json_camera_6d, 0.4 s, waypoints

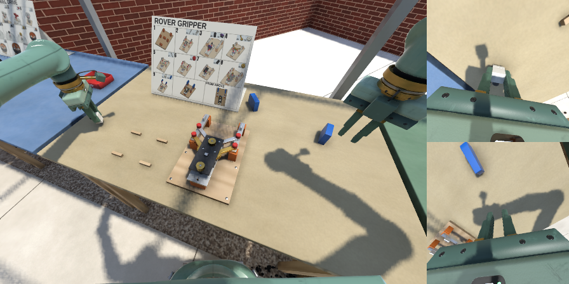R 333 -20 373, 0 62 78, 67 58 -46, 19. L -443 -97 581, 0 62 79, 32 74 -59, 25. Base. Camera 430, 0 -62 -78
{"right": {"position": [0.333, -0.020, 0.373], "rotation": [0.746, -0.521, 0.415, 0.666, 0.584, -0.464], "gripper": 0.019}, "left": {"position": [-0.443, -0.097, 0.581], "rotation": [0.948, -0.252, 0.197, 0.319, 0.745, -0.586], "gripper": 0.025}, "base": [0.000, 0.000, 0.000]}

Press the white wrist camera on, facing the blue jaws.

{"right": {"position": [0.333, -0.020, 0.372], "rotation": [0.746, -0.521, 0.415, 0.666, 0.585, -0.463], "gripper": 0.019}, "left": {"position": [-0.443, -0.108, 0.565], "rotation": [0.948, -0.251, 0.197, 0.319, 0.743, -0.588], "gripper": 0.013}, "base": [0.000, 0.000, 0.000]}
